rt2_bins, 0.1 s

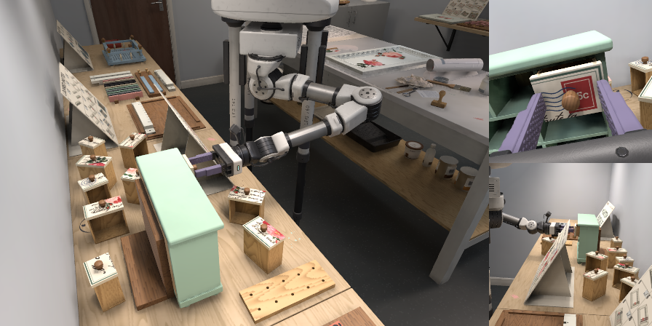R 686 -113 192, 64 -77 1, -77 -64 0, 56. Base. Camera 1406 208 718, -81 -20 -55, -24 97 0

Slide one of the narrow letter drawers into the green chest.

0 130 126 128 128 128 128 124 128 128 128
